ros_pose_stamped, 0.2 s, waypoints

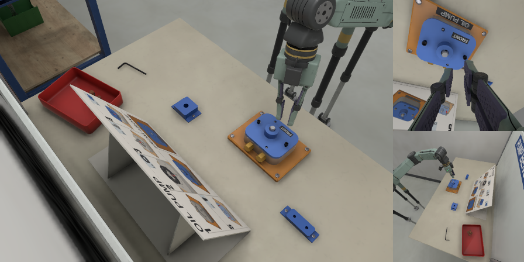R 727 339 151, 21 22 -95, -45 89 11, 18. Base. Camera 1191 578 766, -36 -45 -82, -78 63 -1
pose: {position: {x: 0.7273, y: 0.3394, z: 0.1508}, orientation: {x: -0.223, y: 0.963, z: 0.084, w: 0.128}}
gripper: {position: 0.0181}
base: {forward: 0.0000, left: 0.0000, turn_left: 0.000}

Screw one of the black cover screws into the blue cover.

pose: {position: {x: 0.7286, y: 0.3456, z: 0.1478}, orientation: {x: -0.427, y: 0.895, z: 0.047, w: 0.122}}
base: {forward: 0.0000, left: -0.0006, turn_left: 0.000}
